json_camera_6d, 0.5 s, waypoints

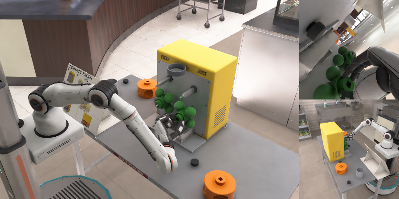R 144 110 1569, 65 -54 54, -75 -38 54, 33, tips 21 40 176, 35 92 178, 9 97 178, -14 61 79, -31 59 72. Base. Camera 1135, -1 -83 -56
{"arm": {"position": [0.144, 0.110, 1.569], "rotation": [0.086, 0.755, 0.650, -0.753, -0.378, 0.539], "gripper": 0.033, "thumb": [0.021, 0.040, 0.176], "index": [0.035, 0.092, 0.178], "middle": [0.009, 0.097, 0.178], "ring": [-0.014, 0.061, 0.079], "little": [-0.031, 0.059, 0.072]}, "base": [0.000, 0.000, 0.000]}

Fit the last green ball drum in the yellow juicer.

{"arm": {"position": [0.165, 0.097, 1.587], "rotation": [0.086, 0.757, 0.648, -0.751, -0.378, 0.541], "gripper": 0.019, "thumb": [0.025, 0.077, 0.163], "index": [0.031, 0.072, 0.171], "middle": [0.008, 0.077, 0.171], "ring": [-0.015, 0.061, 0.079], "little": [-0.031, 0.059, 0.072]}, "base": [0.000, 0.000, 0.000]}
